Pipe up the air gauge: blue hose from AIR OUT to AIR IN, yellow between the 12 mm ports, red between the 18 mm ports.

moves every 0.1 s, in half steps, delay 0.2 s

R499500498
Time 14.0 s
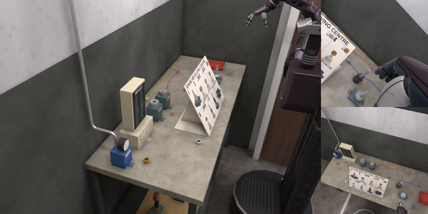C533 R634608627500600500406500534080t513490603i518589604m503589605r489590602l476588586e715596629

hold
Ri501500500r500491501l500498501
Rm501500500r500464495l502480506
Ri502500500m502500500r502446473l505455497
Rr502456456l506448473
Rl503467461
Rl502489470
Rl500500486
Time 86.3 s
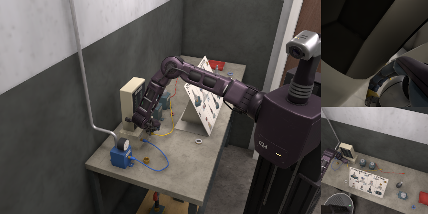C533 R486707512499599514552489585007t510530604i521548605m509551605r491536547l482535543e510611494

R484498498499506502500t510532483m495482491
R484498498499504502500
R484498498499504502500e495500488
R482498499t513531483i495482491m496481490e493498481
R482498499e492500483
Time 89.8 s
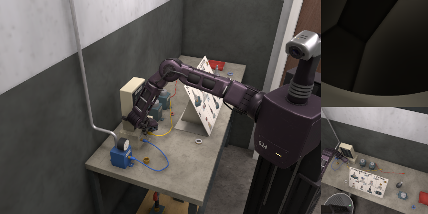C533 R483706512500599514559489580020t513522604i520555606m505555605r491534555l481533549e508612491

R502500499499492498500
R505500497499494498500
R505498497499494498500
R507498498499492498500t500501500
R507498498499492498500t499501500
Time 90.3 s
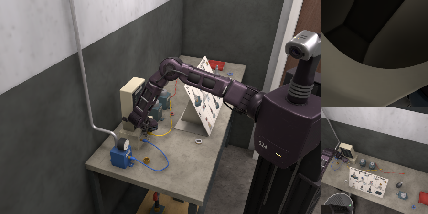C533 R483706512500599512553489584020t513523604i520555606m505555605r491534555l482533550e509611491

R507498498501494498500
R506498500501494498500
R507500498499492498500
R507500498498492499500
R507500498498494499500
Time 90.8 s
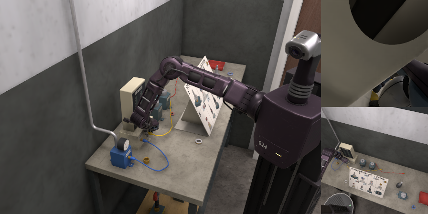C533 R484706512501599512548489587019t513523604i520555606m505555605r491534555l482533550e509610491

hold
hold
R502498499
R504498499
R508498500
hold
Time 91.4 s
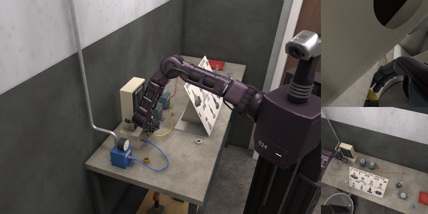C533 R485706511502599510543490590019t513523604i520555606m505555605r491534555l482533550e510609492

hold
hold
Rt500504500i500494500m500495500
hold
Rt500504500i500493499m500495500
Rt500504500i500493499m500495500
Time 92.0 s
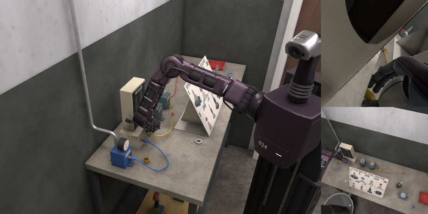C533 R485706512502599511543490590017t513524604i520554606m506554605r491534555l482533550e510608492

Rt500499500i500498500m500495500
Rt500501500m500499500
Rt501508497i498496498m500498498l501500499
Rt501514495i498494497m499496497r500500497l501500498
Rt501512497
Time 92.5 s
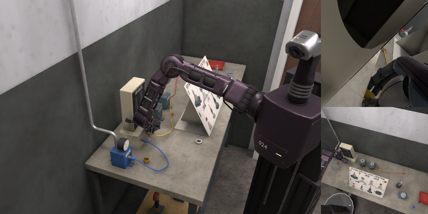C533 R486706512502599511543490590011t513525605i521549606m506549606r491534555l482533550e510608492

Rl501500498
Rr500500498l501500498
Rr500500498
Rt501510497r500500498l500500498
hold
Rr500500498l500500498
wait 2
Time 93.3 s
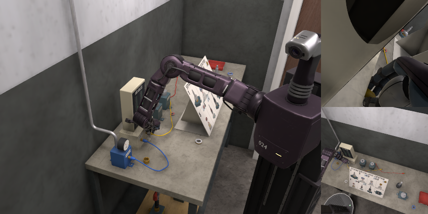C533 R485706512502599510543490590009t512528605i520549605m505549605r492533550l482533545e510608492

Rt501516494i498491497m500493497r500501499l500501499
R501500498t502522491i498488495m500490495r500501499
R499500498
R496498499502504501500i498487495r500501499l500501499
R492498498502508501500t503523491i497486495m499489495
R490498499499508502500t504526488i497485494m499487493r500501499
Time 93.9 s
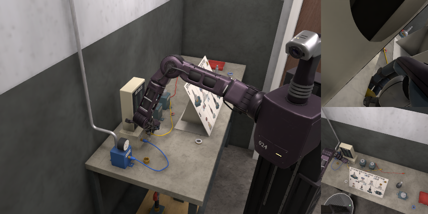C533 R485706512502599511543490590007t512529604i520549605m506549605r492534549l482534544e510609492

R487500501499506502500t505528486i497484493m499485492
R485500500499506502500t505530485i497483492r500501499l500501500
R483498502501506502500
R481498501501504502500t506529485i496484493m496484491
R481498501499502502500
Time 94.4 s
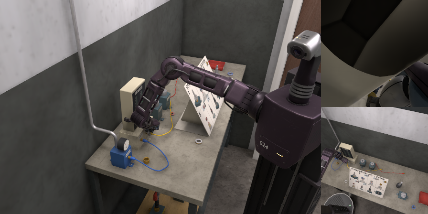C533 R485706512502599511550490586007t510529604i520548605m508550605r492536547l482535543e509611492

R481498501t511529485m496483491
R481498501
hold
R484498500501500502500t510529486m498484492
hold
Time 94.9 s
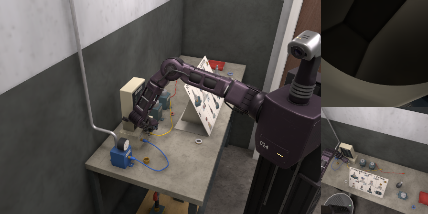C533 R483706512503599510552490585007t506530603i518548605m507550605r492536547l482535543e509612492

hold
R499502498500500500500
hold
hold
hold
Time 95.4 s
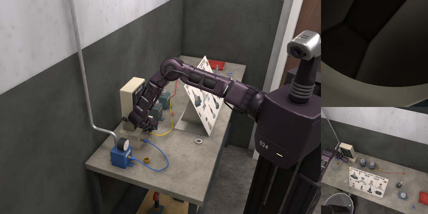C533 R483706512503599511552489584006t505530603i518548605m509550605r492536547l482535543e509612492

R501500498500500500500
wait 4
R501498498
hold
hold
hold
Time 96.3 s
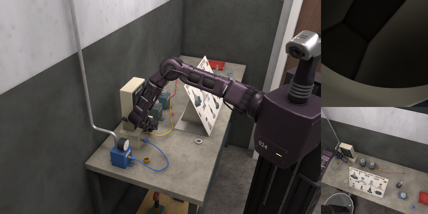C533 R483706512503599511553489584006t505530603i519548605m509550605r492536547l482535543e509611492

Rt506518493i499490496m497490495
Rt501503499i500498499m499498499
Rt500498500i500502500m500502500
Rt500496500i500504500m501504500
R502500499t502493500i500508500m501507499r500499501l500499501
Rt505491501i500510500m500507500r500498503l500500502
Rt506494501i500507500m498505500r500498505l500499503
Rt505497501r500500504l501498505
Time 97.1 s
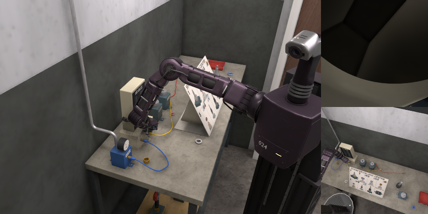C533 R483706512503599511552489584018t506524603i519554605m509556605r492535548l481535543e509611492

Ri501501500m497500500r500500503
Rt502500500m498499500l500500502
Rr500500502l500500501
Rt501500500l500500501
R501490496499498502500r500500502
R503470490
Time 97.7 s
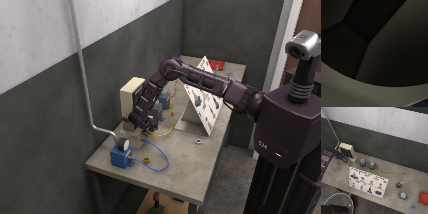C533 R483706512503599511552489584027t512520604i520559605m506559606r492534553l482533548e509611492

R515454481504494501500l500500501
R547454471511488497500
R574464464514486494500
R583472463512488495500
R578476465509490496500
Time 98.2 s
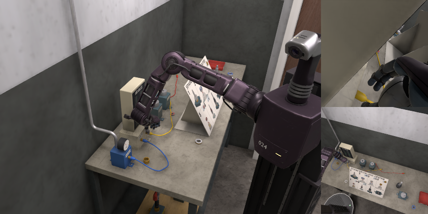C533 R485700510502599513550488586026t512520604i520559605m506559606r492534555l482533550e511603491

R566482470507494496500
R554486475
R540492482503498497500
R528496487
R514498494
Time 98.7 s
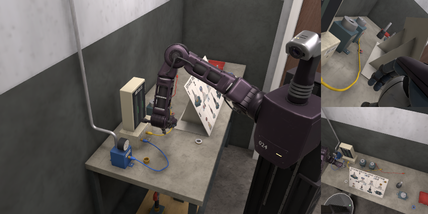C533 R506693501504597522541478589026t512520604i520559605m506559606r492534555l482533550e513594485

hold
hold
hold
B499499500
B494494501
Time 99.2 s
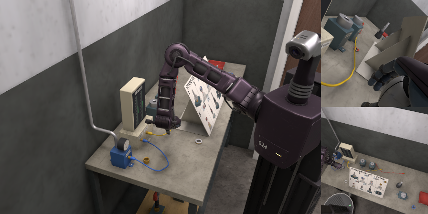C533 R509693500505597523540477589026t512520604i520559605m506559606r492534555l482533550e513594485

B487486503
B479477505
B471469507
B465463508
B460457509
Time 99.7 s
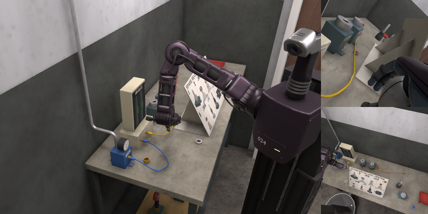C533 R510693508505597523539477589026t512520604i520559605m506559606r492534555l482533550e513594491

B456453510
B455452511
B454451511
R503498497 B455451510
B457453510
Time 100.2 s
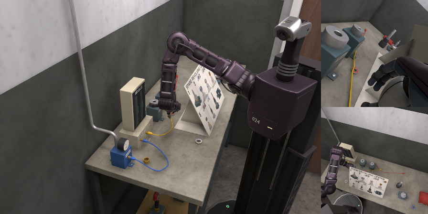C533 R512693536504597523536477591026t512520604i520559605m506559606r492534555l482533550e516594518

B461458509
B466465508
B472471506
B479478504
B487486503
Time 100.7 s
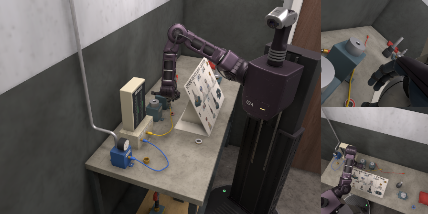C533 R513693563503597523533478592026t512520604i520559605m506559606r492534555l482533550e517594546

hold
hold
hold
hold
hold
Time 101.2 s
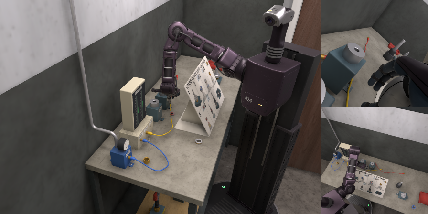C533 R513693569503597523532477592026t512520604i520559605m506559606r492534555l482533550e518594554

hold
hold
hold
R502480521498510501500
R503462549495520503500
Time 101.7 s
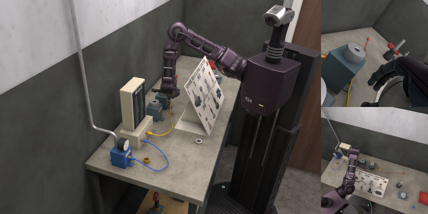C533 R513693569503597523532477592026t512520604i520559605m506559606r492534555l482533550e518594554

R504452568493530502500
R504452576493536502500
R504456576495538505500
R501464573495538505500
R500476568495538505500
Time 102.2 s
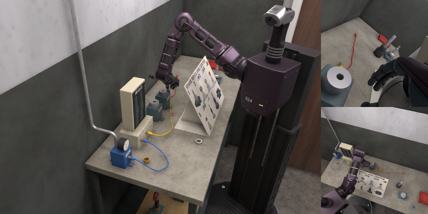C533 R513684581505598517550482585026t512520604i520559605m506559606r492534555l482533550e527586565

R500488568496538507500
R503502563496538507500e506516524
R504514555496538505500e492522512
R501528548496538507500e486534519
R500542546498536508500
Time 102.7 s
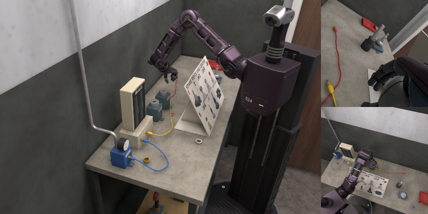C533 R513680601504599509579491560026t512520604i520559605m506559606r492534555l482533550e534585575

R503556542498536508500
R505564536498536508500
R505564528498530508500
R503558519500524506500
R501548513500520506500
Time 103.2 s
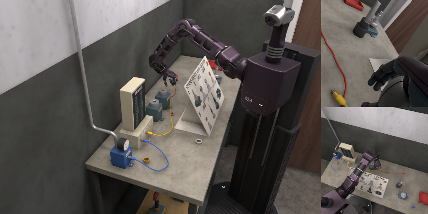C533 R513693612501600505595498531026t512520604i520559605m506559606r492534555l482533550e531598583

R500538506501514504500
R499520502
R501506498500502500500
R501498498
hold
